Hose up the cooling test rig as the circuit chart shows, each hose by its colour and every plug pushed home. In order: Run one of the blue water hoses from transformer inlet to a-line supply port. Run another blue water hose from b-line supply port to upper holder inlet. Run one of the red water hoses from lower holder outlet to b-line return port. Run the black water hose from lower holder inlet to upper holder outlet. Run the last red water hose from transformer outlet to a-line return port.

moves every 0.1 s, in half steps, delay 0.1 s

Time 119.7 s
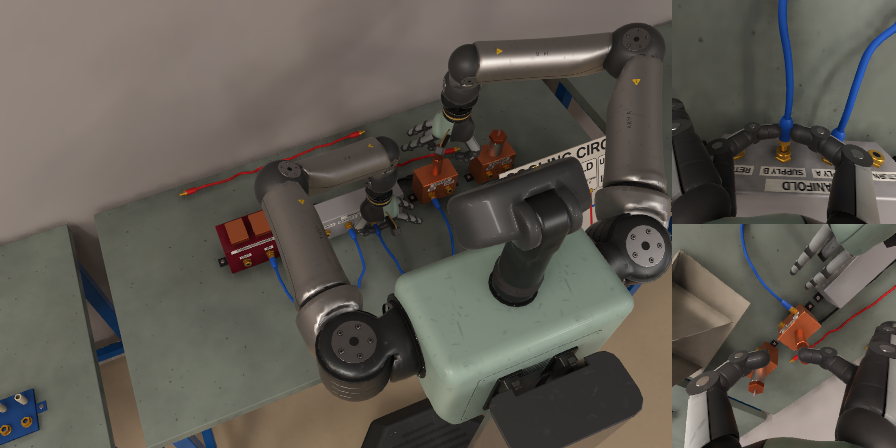C557 R550783477500600503408499539028t500476629i523601631m500522630r477603629e617688454 L509831457499600502407500464008t500515630i523396628m500490631r477397628e463722411

L499498504
L496498505
L496498505
L497500507
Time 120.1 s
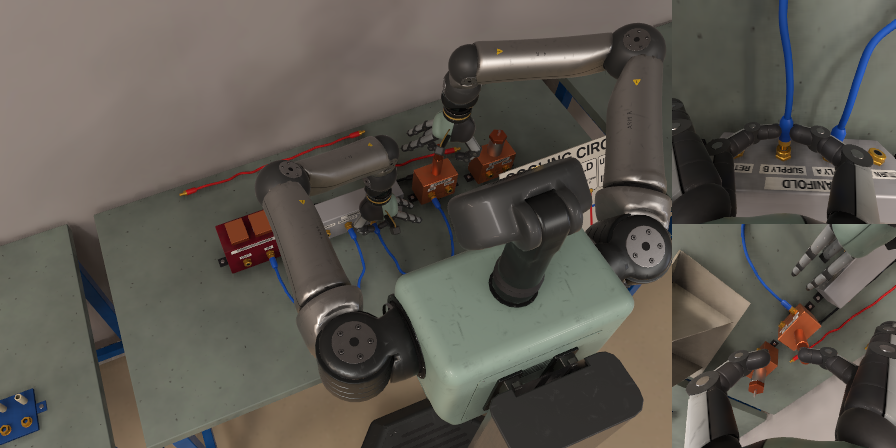C557 R551782477500600503408499539028t500476629i523601631m500522630r477603629e617688454 L509831458499600502407500464008t500515630i523396628m500490631r477397628e463723411

L496500509
L496498509
L496496511
L496498511
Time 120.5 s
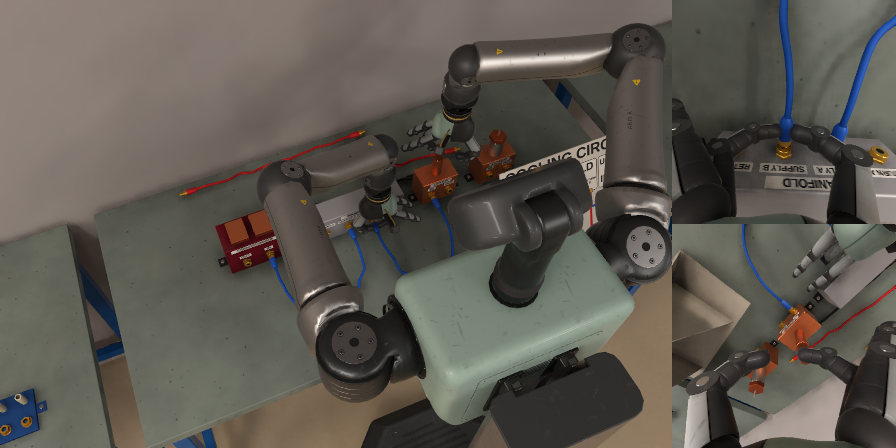C557 R551782477500600503408499539028t500476629i523601631m500522630r477603629e617688454 L509831459499600502407500464008t500515630i523396628m500490631r477397628e464723412

L495498513
L494498515
L494498515
L494498515e511494504
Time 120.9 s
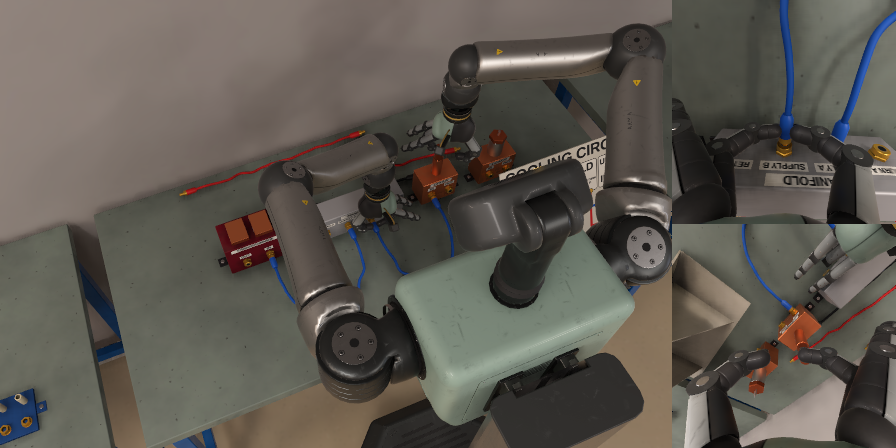C557 R550782477500600503408499539028t500476629i523601631m500522630r477603629e617688454 L508831460499600502407500464008t500515630i523396628m500490631r477397628e465723412

L494498515
L494498515
L494498515
Lr500501501
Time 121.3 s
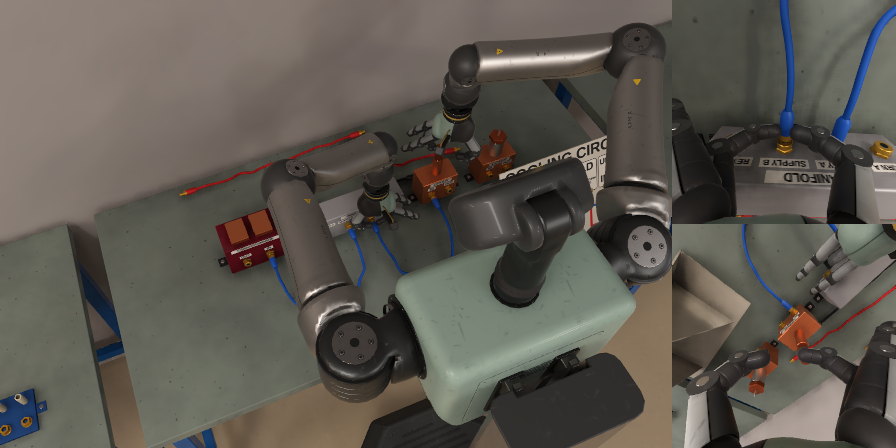C557 R551782476500600503408499539028t500476629i523601631m500522630r477603629e617688454 L508831461499600502407500464008t500515630i523396628m500490631r477397628e466722412

L498500499500500500500r500503503
L500498500r500504504
L500498500500498500500r500504504
hold
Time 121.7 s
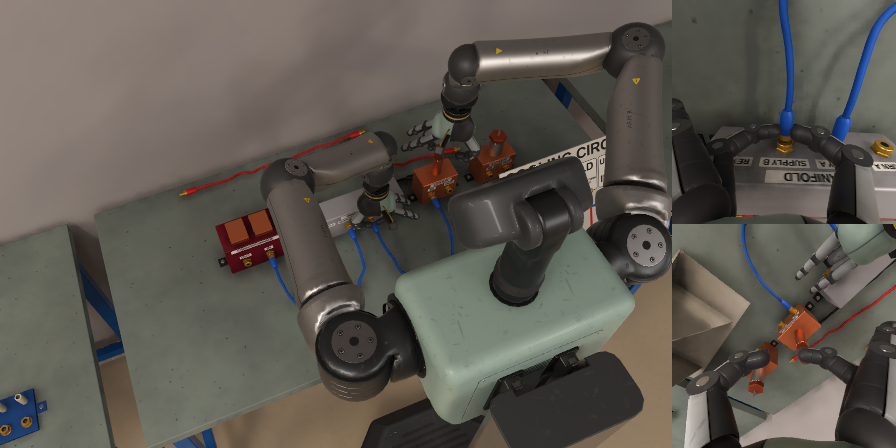C557 R550783477501600503408499539028t500476629i523601631m500522630r477603629e617688454 L508831461499600502406500465008t500515630i523396628m500490631r477398629e466722412

Lr500501501
hold
Lt500487491m500519487r500498498
Lt500494497m500509496r500499499
Lt500501500m500501500r500501500
Lm500499500
Lt500501500
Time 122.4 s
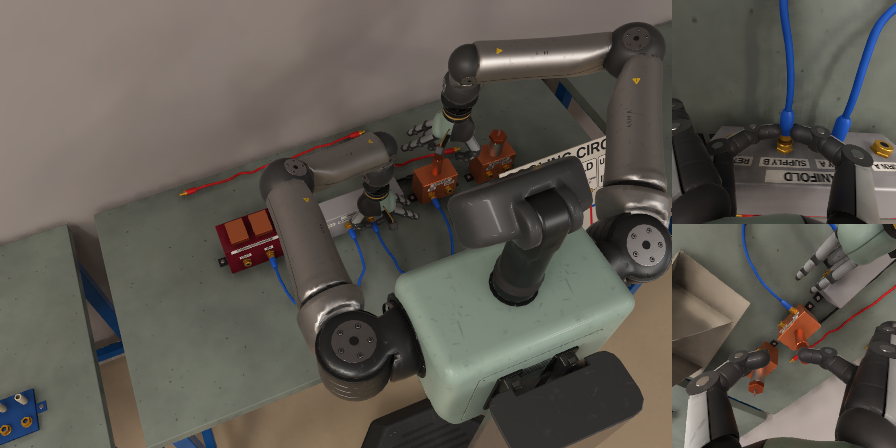C557 R550783477500600503408499539028t500476629i523601631m500522630r477603629e617688454 L508831461499600502407500464008t500516630i523396628m500490631r477400631e465722412

Lt500502500m500498500r500498499
Lt500503500m500497500r500497498
L500498500t500507500m500493500
Lt500506499m500493499
Lt500503499i500501501
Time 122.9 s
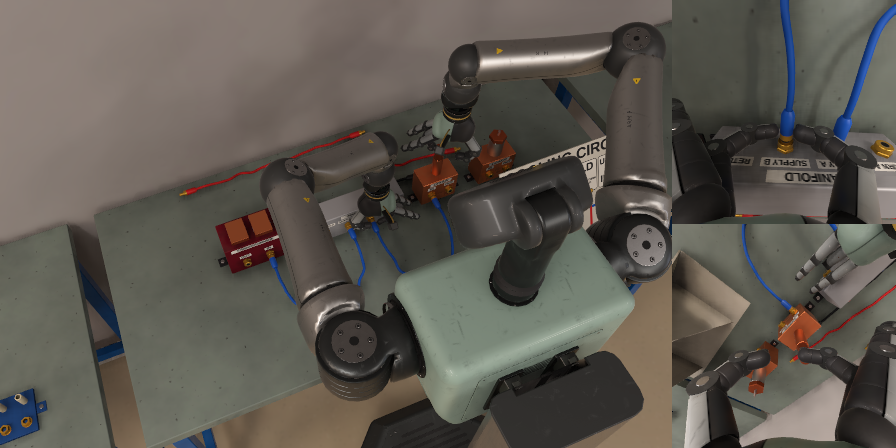C557 R551783477500600503408499539028t500476629i523601631m500522630r477603629e617688454 L508831461499600502407500464017t500520630i523396628m500485631r477399630e465722412

Lt500499500r500498499
Lt500498500m500499500
hold
hold
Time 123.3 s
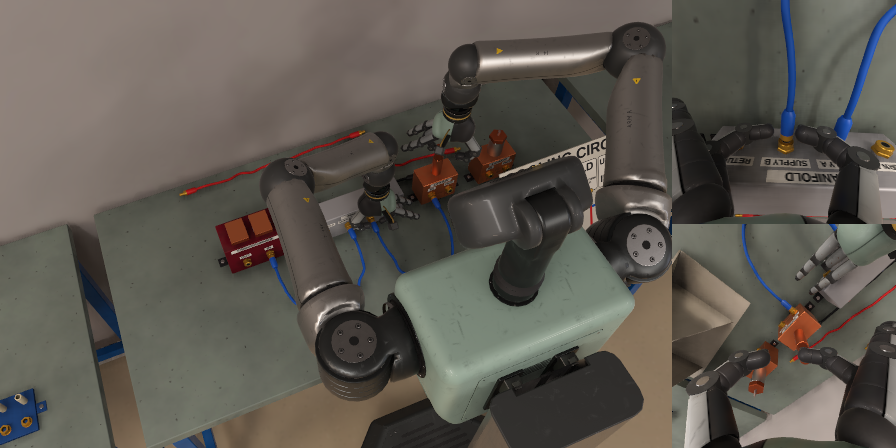C557 R551783477500600503408499539028t500476629i523601631m500522630r477603629e617688454 L508831461499600502407500464022t500521629i523397629m500482630r477397629e465722412

Lr500501501
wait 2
L497502497500498500500
L500502494
L502504490500498500500
L503504488500498500500
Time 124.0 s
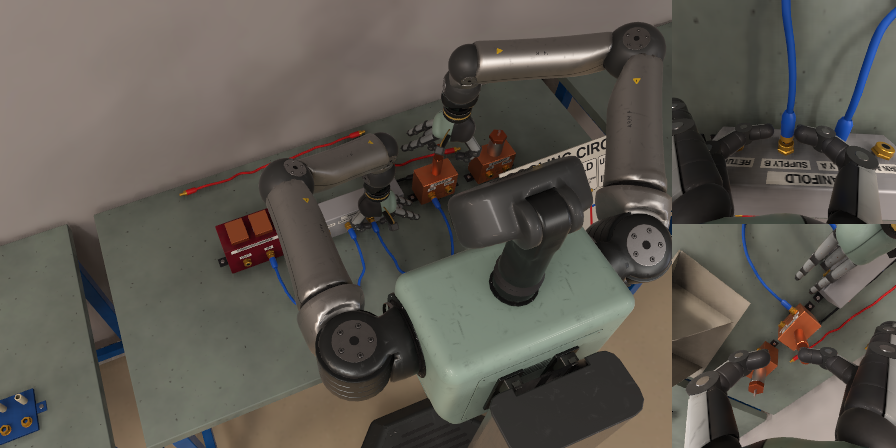C557 R551783477500600503408499539028t500476629i523601631m500522630r477603629e617688454 L508832461499600503407500464021t500520629i523397629m500482630r477398630e465722412

L503504488r500499499
L502504490
hold
L500500496
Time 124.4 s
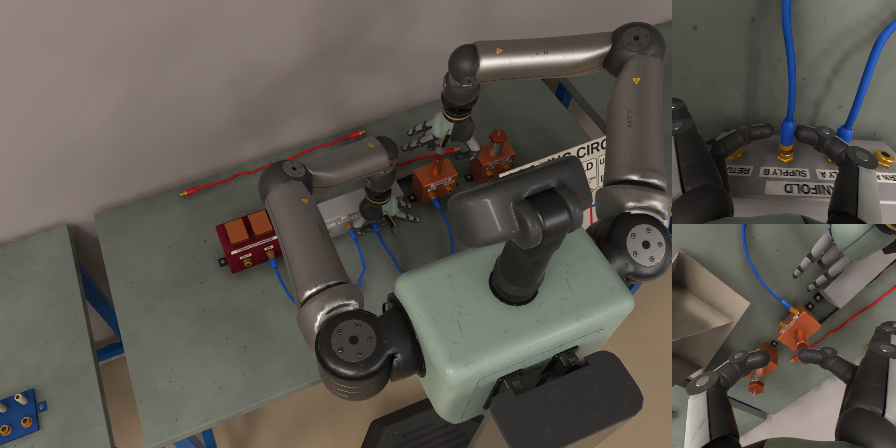C557 R550783477500600503408499539028t500476629i523601631m500522630r477603629e617688454 L509833459499600503407500463021t500520629i523397629m500482630r477398630e465723412

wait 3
L497498497
hold
L497500497
L497500497
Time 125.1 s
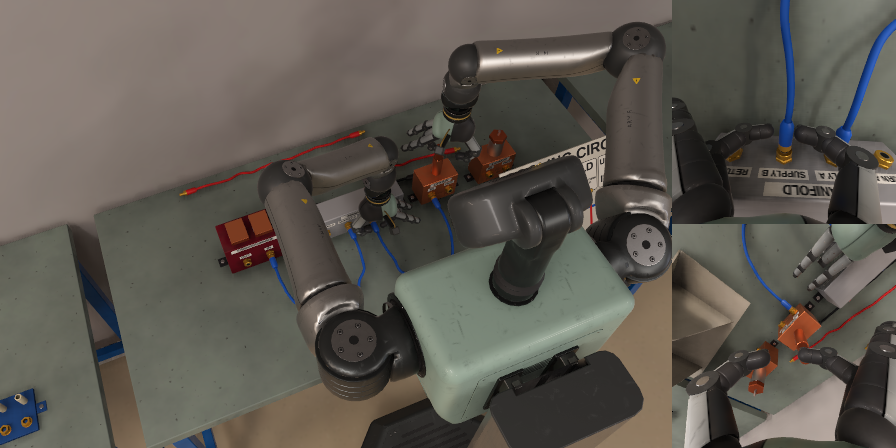C557 R551783477500600503408499539028t500476629i523601631m500522630r477603629e617688454 L509833459499600503407500463021t500520629i523397629m500482630r477398630e464723412

hold
hold
L500498496
hold
Lt500498500m500501500r500499499
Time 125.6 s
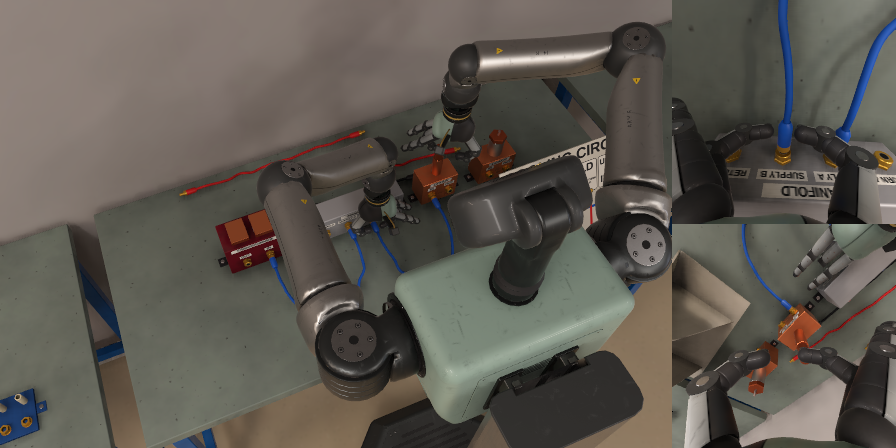C557 R551783477500600503408499539028t500476629i523601631m500522630r477603629e617688454 L508833459499600503407500463021t500520629i523397629m500482630r477398630e464723412

L499498497t500495500m500505500
hold
Lt500496500m500505500
Lt500496500m500505500
Lt500502500m500505500
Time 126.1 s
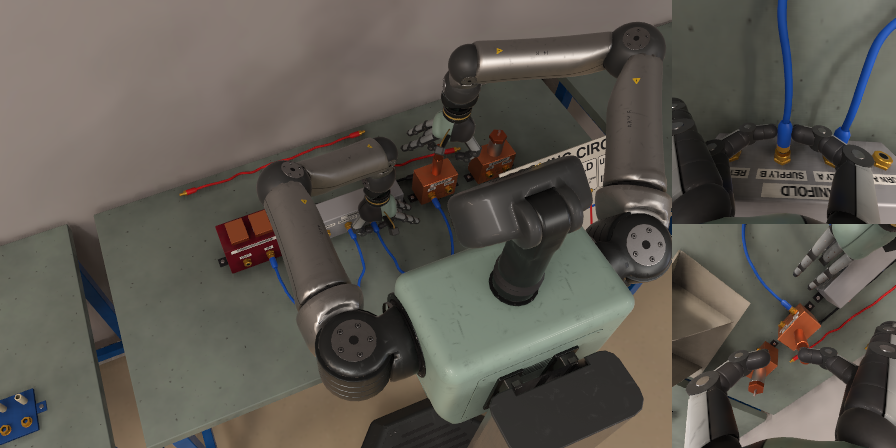C557 R550783477500600503408499539028t500476629i523601631m500522630r477603629e617688454 L508833459499600503407500463013t500517629i523397629m500486630r477399631e464723412

Lt500497497i500501501m500507496r500500499
Lt500492494i500504504m500514491r500503502
Lt500487491i500508506m500519486r500506505
Li500508506r500506505
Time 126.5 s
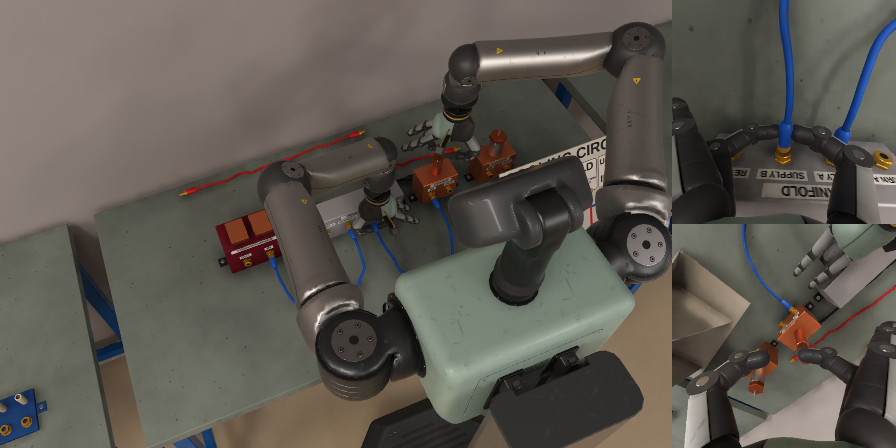C557 R551783477500600503408499539028t500476629i523601631m500522630r477603629e617688454 L508833459499600503407500463009t500516628i523399631m500489630r477403634e464723412

Lt500487493i500506505m500519488r500505503
Li500507505r500504503
hold
Li500507504r500505503
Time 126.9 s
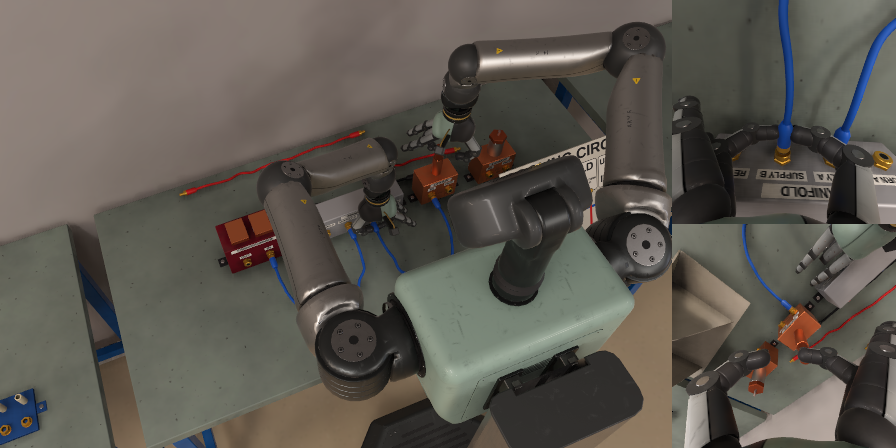C557 R550783477500600503408499539028t500476629i523601631m500522630r477603629e617688454 L508833459499600503407500463008t500515628i523408638m500489629r477409639e464723412

Li500506504r500502501
Li500507504
Li500506503r500503501
Li500503502r500504502
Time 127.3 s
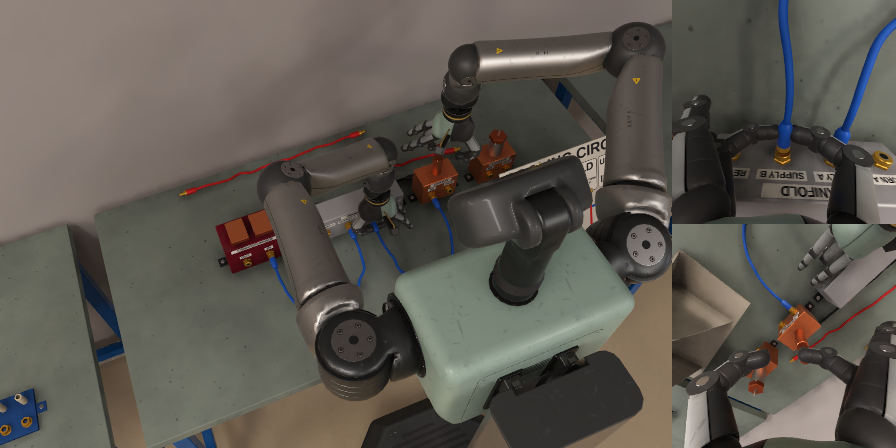C557 R550783477500600503408499539028t500476629i523601631m500522630r477603629e617688454 L508833459499600503407500463008t500515628i523416642m500489629r477412640e464723412

Li500503501r500505503
Li500503501r500506503
Li500501500
Li500502501r500504502
Li500493496r500493496
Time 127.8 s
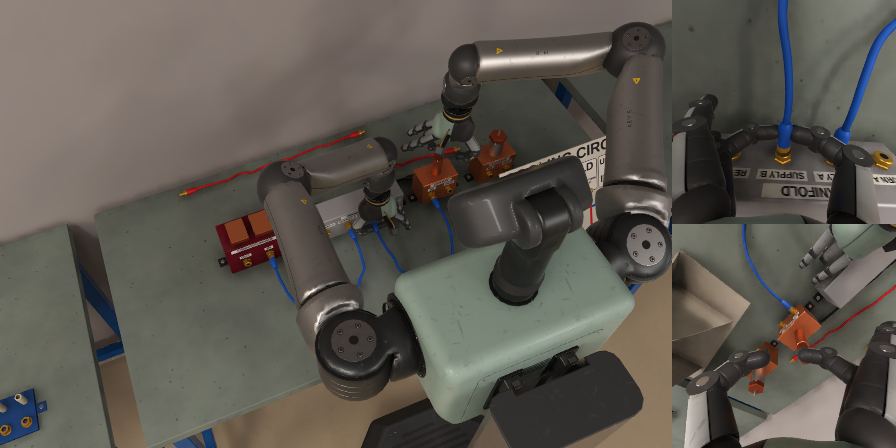C557 R551783477500600503408499539028t500476629i523601631m500522630r477603629e617688454 L508833459499600503407500463008t500515628i523420644m500489629r477417643e464723412

Li500487492r500487492
Lr500487492
Li500487492r500488491
Li500488491r500489491
